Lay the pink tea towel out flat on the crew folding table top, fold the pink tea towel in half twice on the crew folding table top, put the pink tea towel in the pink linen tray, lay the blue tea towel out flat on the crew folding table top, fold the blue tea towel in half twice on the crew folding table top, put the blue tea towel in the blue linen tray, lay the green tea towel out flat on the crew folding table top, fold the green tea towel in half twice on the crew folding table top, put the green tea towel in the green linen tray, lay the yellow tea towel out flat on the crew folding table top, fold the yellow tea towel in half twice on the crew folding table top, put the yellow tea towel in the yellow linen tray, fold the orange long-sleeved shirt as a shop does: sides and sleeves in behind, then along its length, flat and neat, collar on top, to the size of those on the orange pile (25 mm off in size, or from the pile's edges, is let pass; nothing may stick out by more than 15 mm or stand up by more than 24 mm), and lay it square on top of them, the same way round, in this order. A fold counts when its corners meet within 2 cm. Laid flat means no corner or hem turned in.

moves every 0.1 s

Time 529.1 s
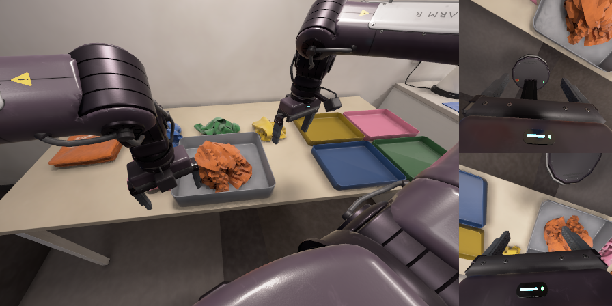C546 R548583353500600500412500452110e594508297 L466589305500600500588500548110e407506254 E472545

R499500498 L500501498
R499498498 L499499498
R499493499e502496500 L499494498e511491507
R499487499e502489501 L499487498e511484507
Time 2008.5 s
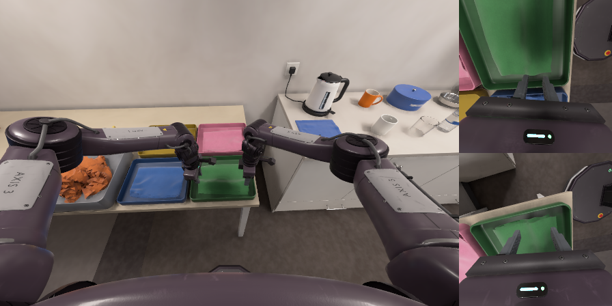C550 R521669356498600500492500400065e571569307 L465665352505600507485508401029e413556304 E500550

R508506501501493499500
R508506501501492499503
R508507501501493498500
R506508501501495499500
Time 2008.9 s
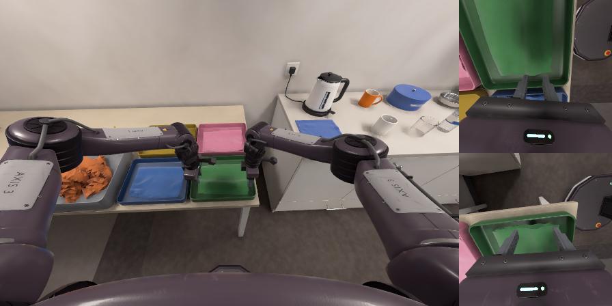C550 R524672357500600501503501400072e571570307 L465665352505600507485508401029e413556304 E500550

R503510500
R502511499500499500500
R501512498
R500511498
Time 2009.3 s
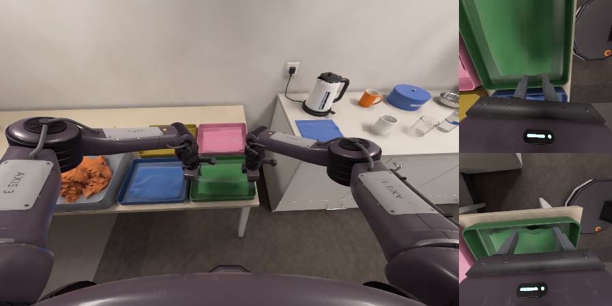C550 R525677357500600501505501400072e569572307 L465665352505600507485508401029e413556304 E500550

R500510498
R500509498
R500508499
R500507499
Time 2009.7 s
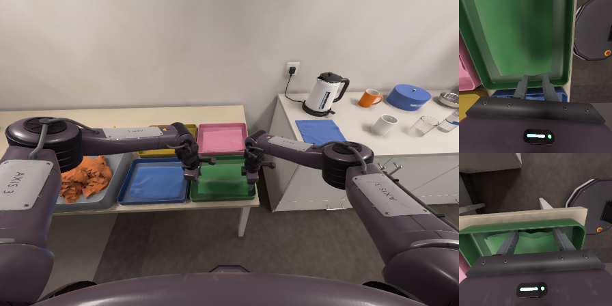C550 R525681357500600501505501400072e567575306 L465665352505600507485508401029e413556304 E500550

R500506498
R501505498
R501503499
hold
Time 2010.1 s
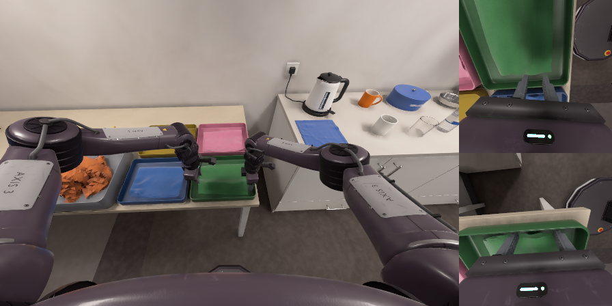C550 R525683358500600501505501400072e566576307 L465665352505600507485508401029e413556305 E500550

hold
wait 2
R500502498
R499501498
R498501498
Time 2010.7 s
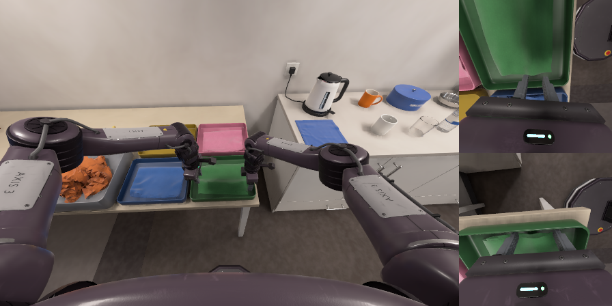C550 R524683357500600501505501400072e566576307 L465665352505600507485508401029e413556305 E500550

R496501498
R496501498
R496501498
R497501498
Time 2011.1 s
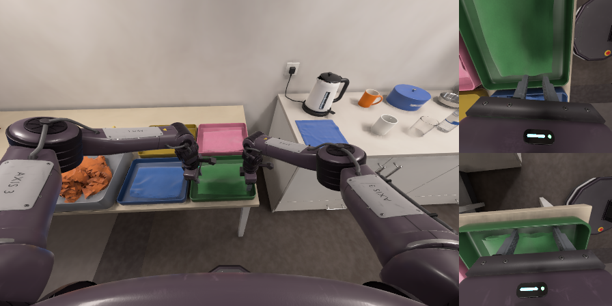C550 R523683358500600501505501400072e565576307 L465665352505600507485508401029e413556305 E500550

R498501497e492499501
Re494499501
hold
R500501498
hold
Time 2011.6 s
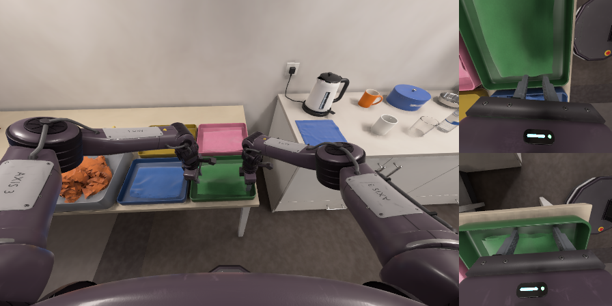C550 R523683357500600501505501400072e564575307 L465665352505600507485508401029e413556305 E500550

hold
R500500498
R500499498
R500497499
R500494499
R500491498500500499500
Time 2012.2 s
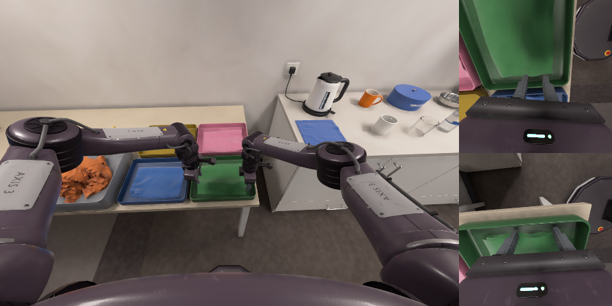C550 R522682357500600501505501400072e564575307 L465665352505600507485508401029e413556304 E500550

R500490497500500498500
R501488497500501497500
R501486497500502496500
R500486497499502495500
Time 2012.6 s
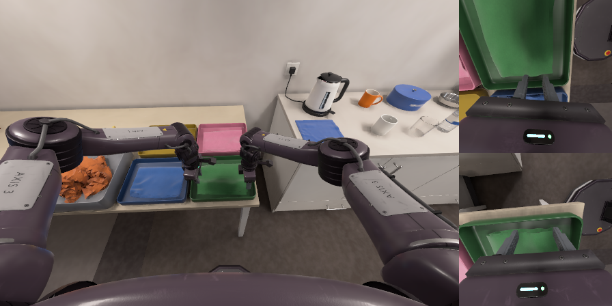C550 R522678357503600501504501400072e564572308 L465665352505600507485508401029e413556304 E500550

R499487497499502494500
R499490497
R500494497500500498500
R501497497500500499500
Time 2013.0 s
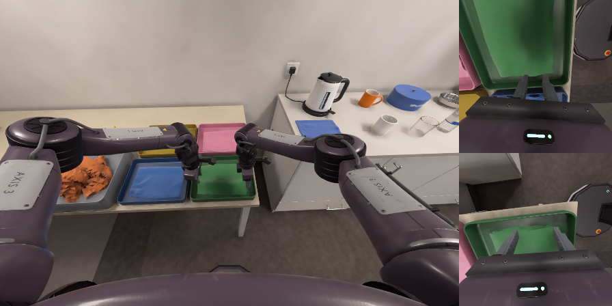C550 R522673356510599500502500400072e562570308 L465665352506600507485508401029e414556304 E500550

hold
hold
hold
R501500499
R502501499
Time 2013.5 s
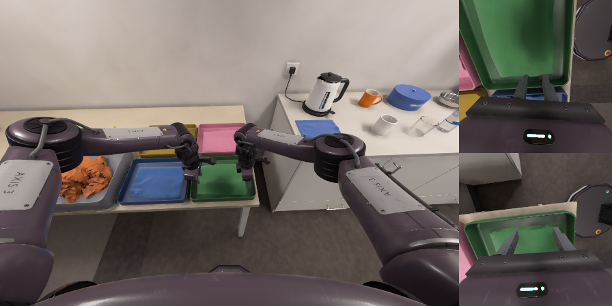C550 R522673356510599500502500400072e561570309 L465665352505600507485508401029e413556304 E500550

R503504499500499500500
R503507500501498501500
R503508500501498501500
R504508500501498501500
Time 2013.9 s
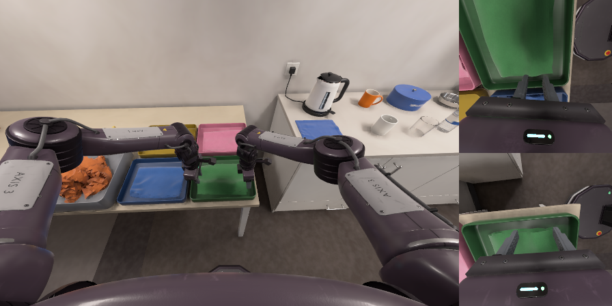C550 R523676357510600501504501400072e562572308 L465665352505600507485508401029e413556304 E500550

R503507499
R503507499
R502507499500499500500
R501506499
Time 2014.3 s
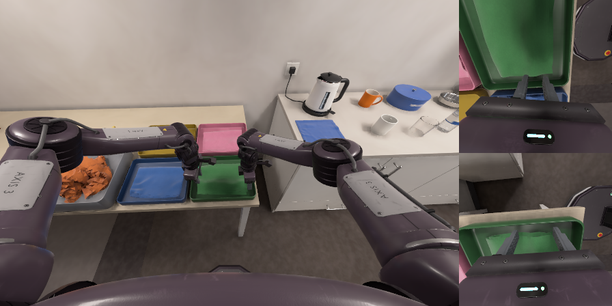C550 R524680357509600502506501400072e561573308 L465665352505600507485508401029e413556304 E500550

R500504498
R500502498
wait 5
R501499498
hold
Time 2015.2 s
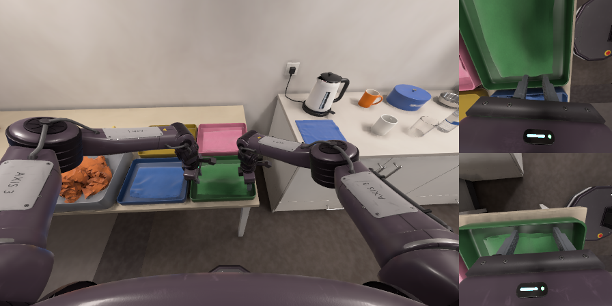C550 R524681357509600502506501400072e560574307 L465665352505600507485508401029e413556304 E500550

hold
R501499499
hold
R501500499
hold
R500501499
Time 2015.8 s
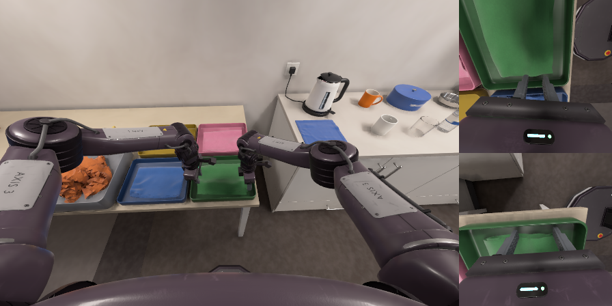C550 R524681357509600502506501400072e560574307 L465665352505600507485508401029e413556304 E500550

R500501499
R501502498
R501502498
R501503498
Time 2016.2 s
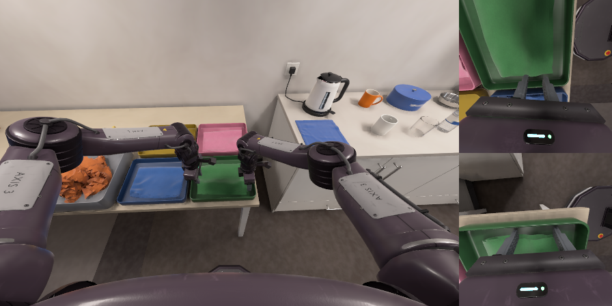C550 R524683357509600502506501400072e559575307 L465665352505600507485508401029e413556304 E500550

R501503498
R500502498
R500502498
hold
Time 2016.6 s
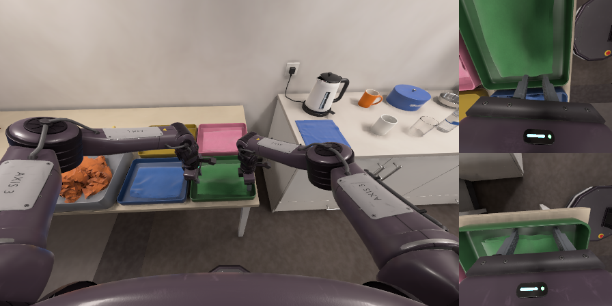C550 R524683357509600502506501400072e559576307 L465665352505600507485508401029e413556305 E500550

hold
R501502498500500500504
hold
R501502498500500500507
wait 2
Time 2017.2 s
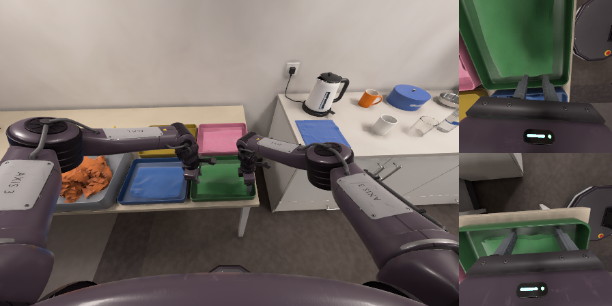C550 R524683358509600501506501400079e558576307 L465665352505600507485508401029e413556305 E500550

hold
R501502498501500500504
R501502497
R501502495500500500504
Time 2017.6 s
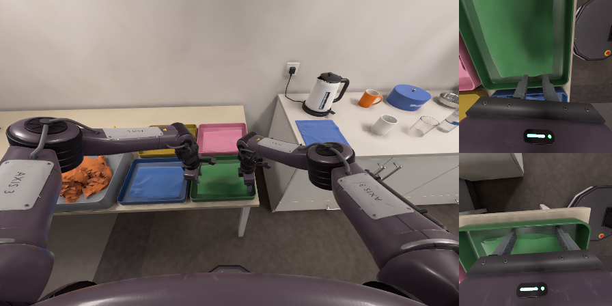C550 R524683357509600502506501400086e559576307 L465665352505600507485508401029e413556305 E500550

R500502495
R500502495
R501502495500501500500
R501502495
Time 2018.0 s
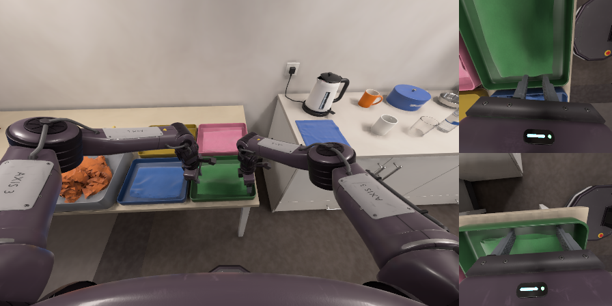C550 R524683356509600501505501400086e559576307 L465665352505600507485508401029e413556305 E500550

hold
R500502495
hold
hold
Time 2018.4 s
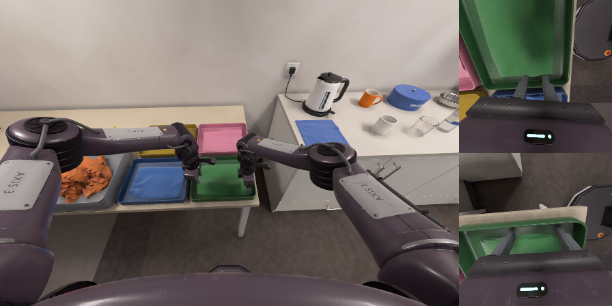C550 R523683356509600501505501400086e560576307 L465665352505600507485508401029e413556305 E500550

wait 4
R501501497
R502500497
R502497498
R502494498
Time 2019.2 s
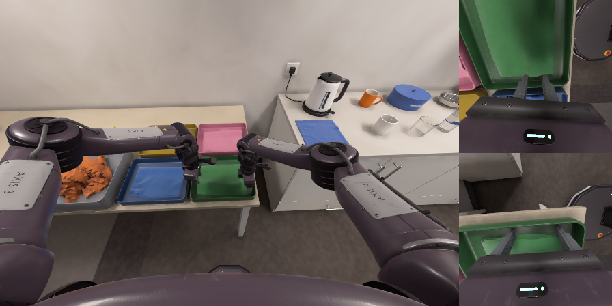C550 R524683355509600501505501400087e561575307 L465665352505600507485508401029e413556304 E500550

R500492498
R499490499501501501491
R498487499500502502500
R498485499499503503483
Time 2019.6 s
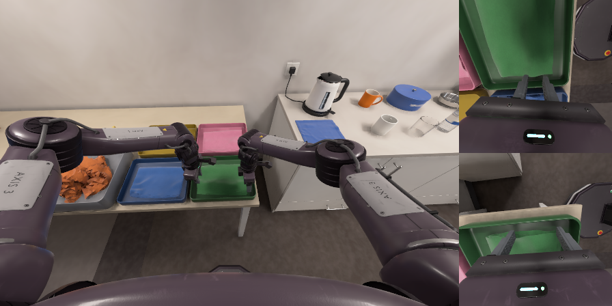C550 R523678355507600501503501400083e563574307 L465665352505600507485508401029e413556304 E500550

R496484500499504503500
R495484500500504503486
R495484499500504503500
R496485498500504503500e504492502
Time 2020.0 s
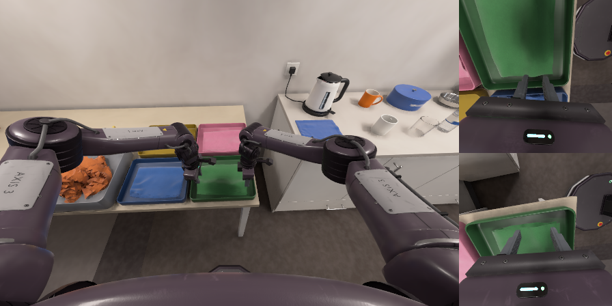C550 R521672356503600501498501400061e567571308 L465665352505600507485508401029e413556304 E500550

R497489498499502503500
R499493498499501502500
R500496499
R500499499500500500503
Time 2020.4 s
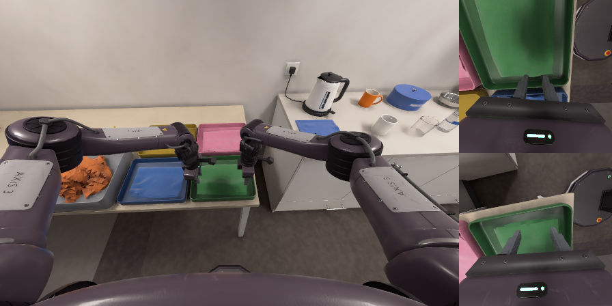C550 R520669356500600500495500400061e568569308 L465664352505600507485508401029e413556304 E500550

hold
R501499498
R501499498
R501499498500501500503
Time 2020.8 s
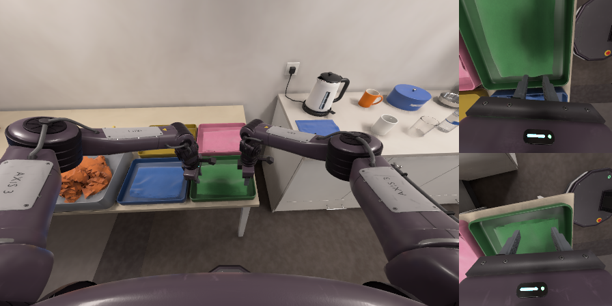C550 R520669356500600500495500400065e568569308 L465664352505600507485508401029e413556304 E500550

R500499498500500500496
hold
hold
R501500499500500500505
R501499499 L500499498
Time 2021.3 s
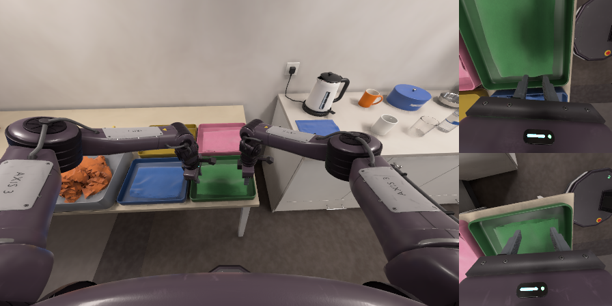C550 R520669356500600500495500400060e568569308 L465664352505600507485508401029e413556304 E500550

R502494497502501501500 L499495497501499500500
R503487495503503502500 L497490495502497500500e495492498
R504475492505505503500 L494482491503493499500
R505464488508507505500 L491475487503489498500
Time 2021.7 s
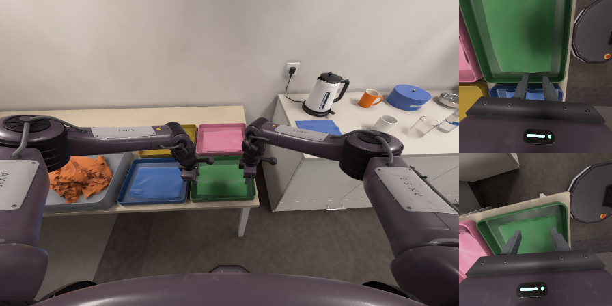C550 R521664354498600504491504400060e576567307 L463661350506599510490510401029e409554302 E500550

R510460484509509505503 L487470483504488497500
R514462481508510505492 L483469480505488497500
R517467478507512505500 L478470476505487496500
R519472476506513505486 L475472473505487496500
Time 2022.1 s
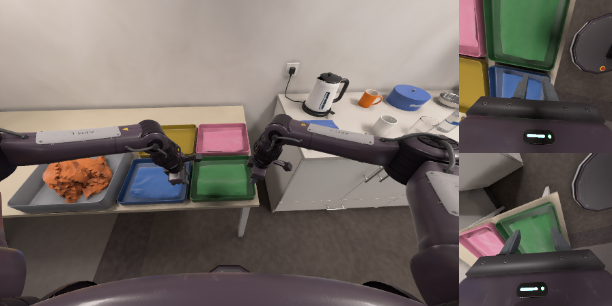C550 R527646345491598519472516405063e595562300 L454646341508598520513518403029e393549292 E500550

R520474474505514505500 L472474471506488497500
R521474474505514505482 L472474472506488497500
R522474475505514504500 L473474472505488496500
R523474475505514504495 L473474472505488496500
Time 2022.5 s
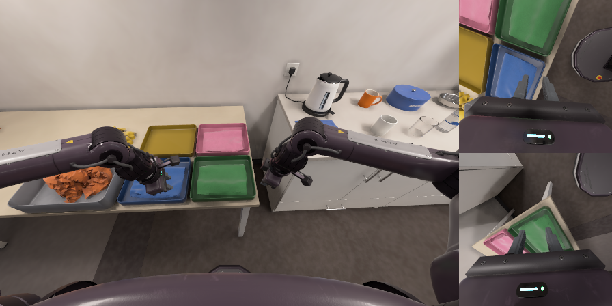C550 R536636336490595528454521414041e610559289 L443636330509595529529525408029e378547272 E500550

R523474475505514504500 L472474473506488496500
R522474475505514505495 L473473474506488496500
R520475475505514505500 L475474474505488497500
R519476478505512504500 L478477475504489497500
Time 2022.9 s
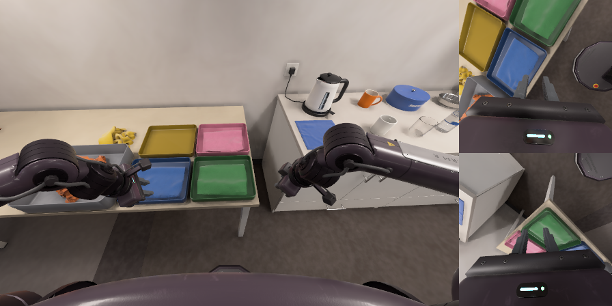C550 R546623325490591539433523429031e621555276 L430624318508591540549531419029e370549245 E500550

R514483485503509502500 L484483483504492498500e498512460
R508491491501505501500e504493492 L490491491502496499500
R503496497 L495497497e500504492
R501499500500501500503 L499499500500499500500
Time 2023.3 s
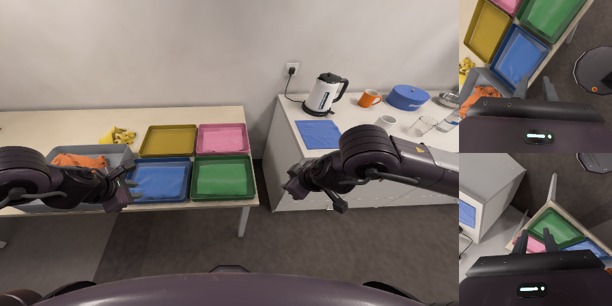C550 R549619322492590542428524434031e624551271 L426619314507590542554532422029e369551233 E500550

R500501499
R500499498
hold
R500499498500499500496
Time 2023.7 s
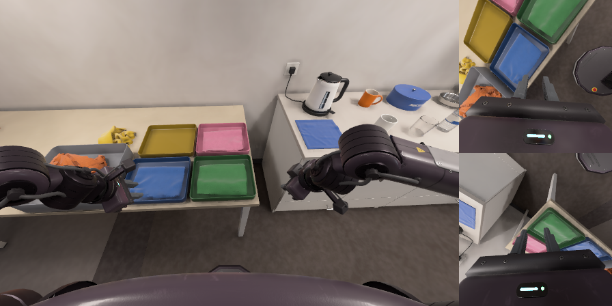C550 R549619321492590542428524435034e624552271 L426619314507590543555532423029e369552233 E500550

hold
hold
R501500499500500500506
hold
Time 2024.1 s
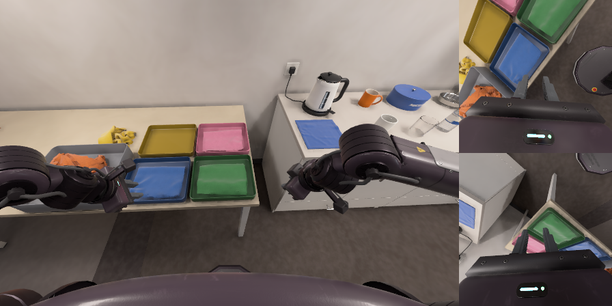C550 R549619321492591542428524434030e624552270 L426619314507590543555532423029e369552233 E500550

hold
B501504500
B502510500
B504515500
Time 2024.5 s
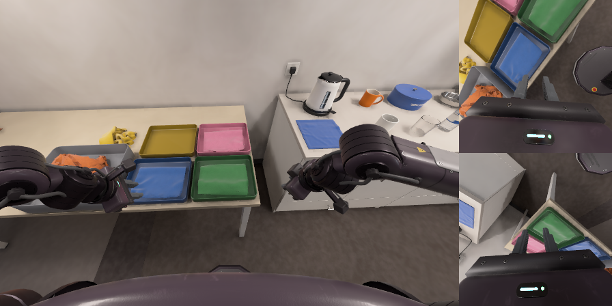C550 R549619322491590542428523434030e624552271 L426619314507590543555533423029e369552233 E500550

B505520500
B506525501
B507529501
B508533500
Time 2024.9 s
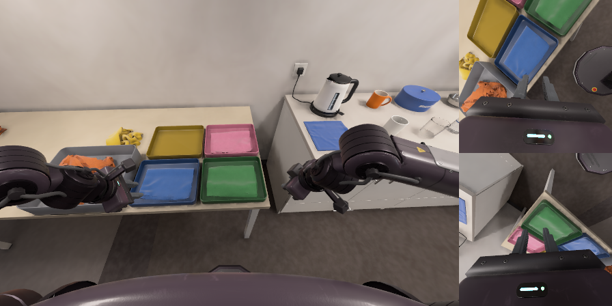C550 R549619321491590542428524434030e626552270 L426619314507590543555532423029e371552232 E500550

B508537500
B509541501
B511546501
B512549500
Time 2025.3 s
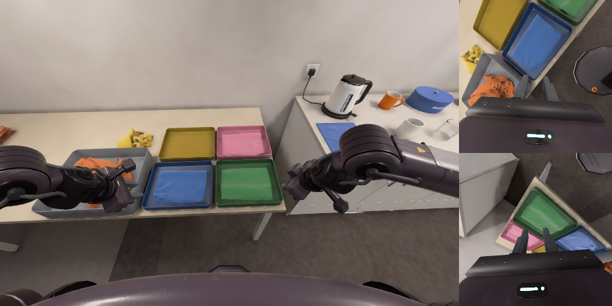C550 R549619322491590542428524434030e626552270 L426619314507590543555532423029e371552233 E500550

B512552500
B513555501
B513558501
B514560501
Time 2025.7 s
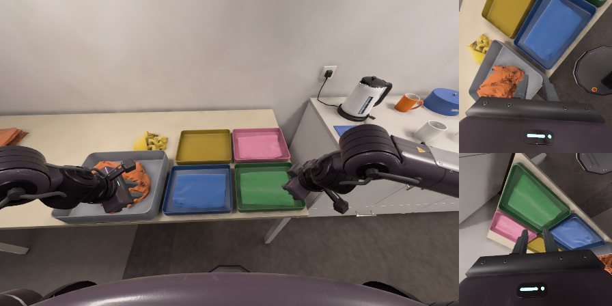C550 R549619321491590542428523434030e627552270 L426619314507590543555532423029e372552232 E500550

B514562501
B515563501
B515565501
B515566501
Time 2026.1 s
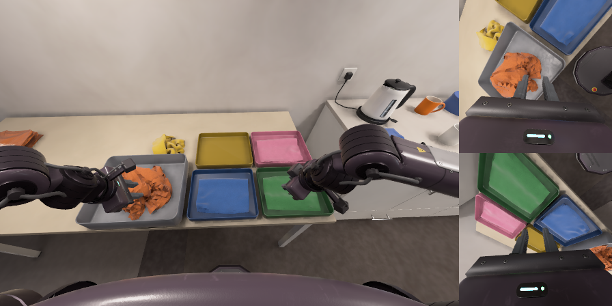C550 R549619321491590542428524434030e624552270 L426619314507590543555532423029e369552233 E500550

B515566501
B516566501
B516565501
B515565500
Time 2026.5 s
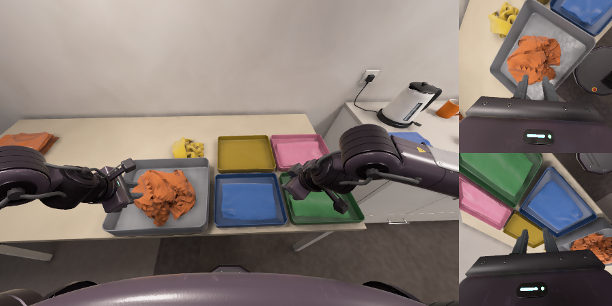C550 R549619321492590542429524434030e625552270 L426619314507590543555532423029e370552233 E500550

B515564500
B515562501
B514561501
B513560500
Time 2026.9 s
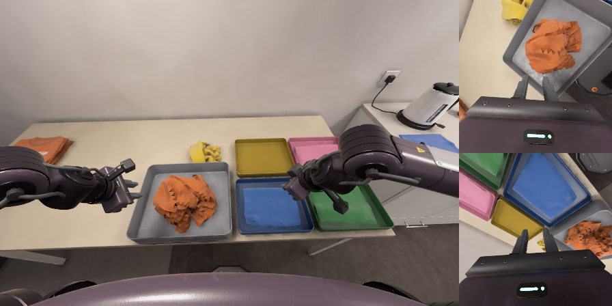C550 R547619321491590542428523434030e623552270 L424618314506590543554533423029e368552231 E500550

L491503498500500499500 B513557501
B512554502
B512550501
B511546500
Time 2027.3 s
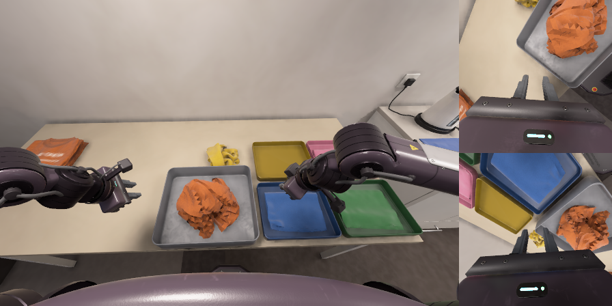C550 R547618322492590542429524434030e624552273 L424619315508590542555532423029e371553230 E500550

B510541500
B509537500
B508534501
B507530501
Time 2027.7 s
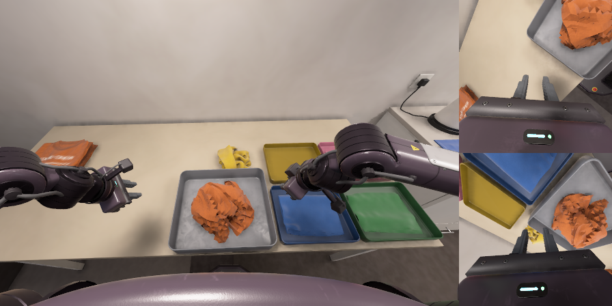C550 R547619322491590542428523434030e620552273 L424619314507590543554532423029e366553231 E500550

B506526500
B505521500
B504516500
B502510500
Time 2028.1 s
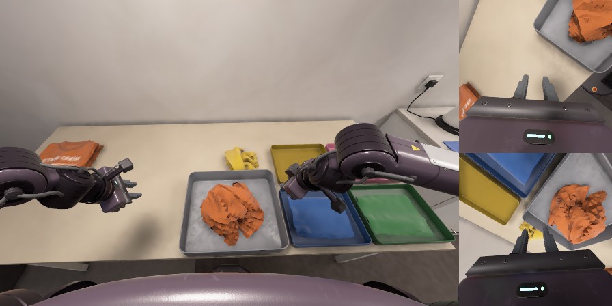C550 R547619322492590542428524434030e621552273 L424619314507590542554532423029e368553231 E500550

B501506500
hold
hold
hold
